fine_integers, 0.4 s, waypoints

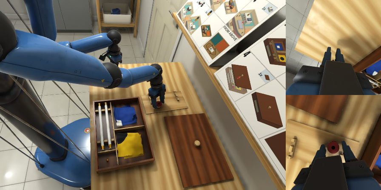R 578 15 836, 21 -33 -92, -84 -54 0, 55. L 328 260 896, 0 0 -100, 48 -88 0, 18. Base. Camera 295 -492 1619, 20 58 -79, 98 -16 13
57784,1489,83555,25449,-13979,5169,5481,32816,26023,89610,-30421,-7787,29,1806,0,0,0

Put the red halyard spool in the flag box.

57762,1583,83603,25393,-14057,5161,1481,32813,26025,89612,-30422,-7787,29,1806,-9,6,2
